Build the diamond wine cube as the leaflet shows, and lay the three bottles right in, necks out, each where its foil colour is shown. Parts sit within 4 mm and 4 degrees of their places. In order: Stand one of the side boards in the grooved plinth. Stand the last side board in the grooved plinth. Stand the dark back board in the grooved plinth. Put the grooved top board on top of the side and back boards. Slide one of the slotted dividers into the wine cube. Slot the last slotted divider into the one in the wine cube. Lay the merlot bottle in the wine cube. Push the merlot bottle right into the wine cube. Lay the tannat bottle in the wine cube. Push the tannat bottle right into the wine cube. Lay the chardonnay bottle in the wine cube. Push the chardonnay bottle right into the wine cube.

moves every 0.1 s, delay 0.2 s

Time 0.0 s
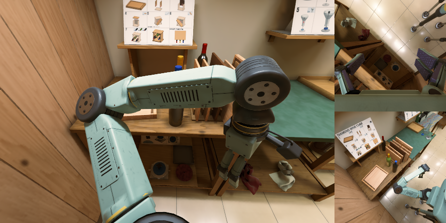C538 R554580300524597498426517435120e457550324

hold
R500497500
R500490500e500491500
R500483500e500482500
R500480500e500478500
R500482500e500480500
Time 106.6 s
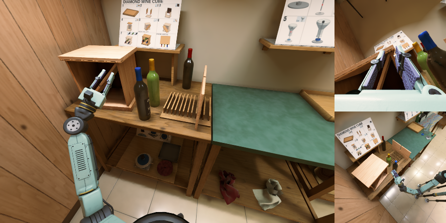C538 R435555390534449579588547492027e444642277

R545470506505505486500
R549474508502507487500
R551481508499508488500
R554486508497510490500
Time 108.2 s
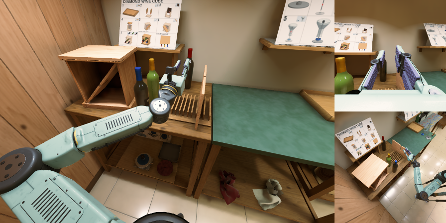C538 R521544389536471589592499462027e421568290

R529516481482495507500e523466517
R528516481482496507500e523482523
R524514483485497506500e521492524
R518511487489497504500e517499522
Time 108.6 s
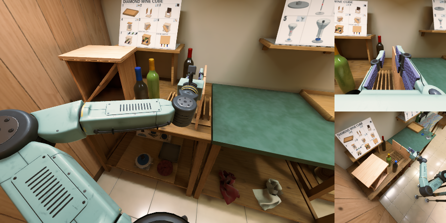C538 R533550382531495595595498469027e430546295

R510506493493498502500e510505516
Re503510510
hold
R500500500
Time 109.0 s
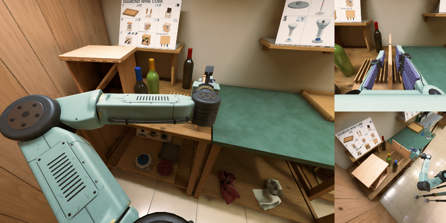C538 R542555375526517595596500473027e437545304

hold
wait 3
R500501500
R499501501
hold
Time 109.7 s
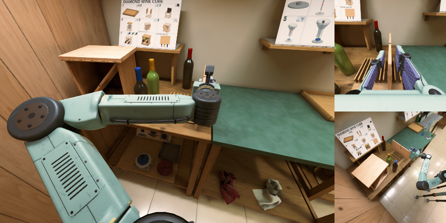C538 R542556375526517595596500474027e437547305

hold
hold
R501502502504500500504
R501506505509500498500
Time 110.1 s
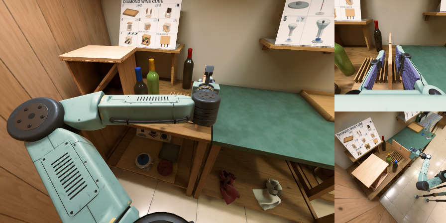C538 R542556375526517595596500474027e437547305

R502514510512500497500
R504523514514500496500
R505534515513500497504
R504541514511500497497
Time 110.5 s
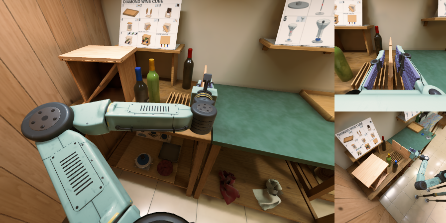C538 R543560378526504596596500474029e437553308

R503536511513500496500
R502525507516500496500
R501519504517500496500
R501514502517500495500
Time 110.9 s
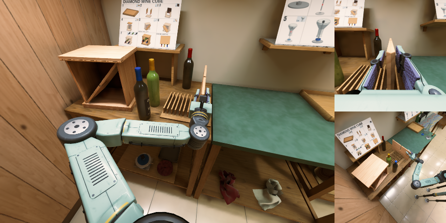C538 R544575384526484595597500474028e439571315

R501510503514500496500
R502507505511501498500
R502501507506500499500
R502498507502500499500
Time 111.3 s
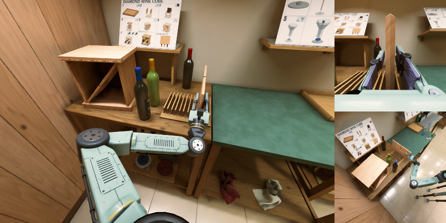C538 R545581385524461589596500474028e442585318

hold
R500499502
hold
hold
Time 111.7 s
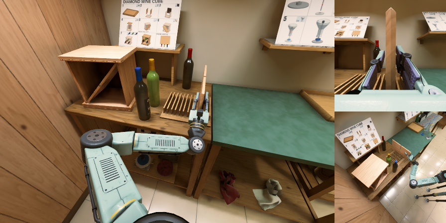C538 R546581387524458587596500473028e444588319

R500499500500500500472
hold
hold
hold
hold
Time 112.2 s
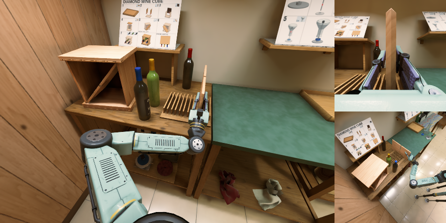C538 R546581387524458587596500473018e444587319

hold
hold
hold
R500493501499500501500
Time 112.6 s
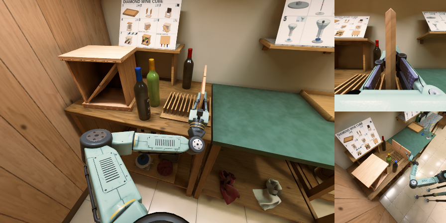C538 R546581387524458587596500473012e444587319

R500481502496500501500
R499466503491499502500
R500455503488500503500
R500450503486500504500
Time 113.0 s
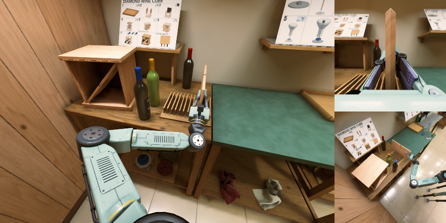C538 R546578388525462589596500473012e443584318

R500453501487500504500
R500458504487500504500
R502460510486499504500
R505462518486499504500e512460495
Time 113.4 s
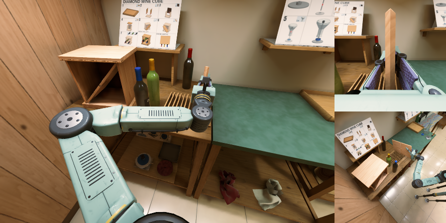C538 R546557389527491596596500473012e440562315

R507466524486500504500e517481506
R507471526486500504500e520497516
R506475524486500504500e524504521
R505478519486500504500e527506522
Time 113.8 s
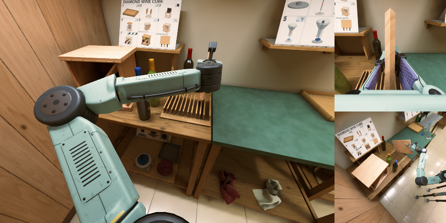C538 R548542397526519595596500473012e445544312

R504482517485500504500e530504521
R504486514484500504500e531495516
R503490510485500504500e531494514
R502493505485499504500e531496513
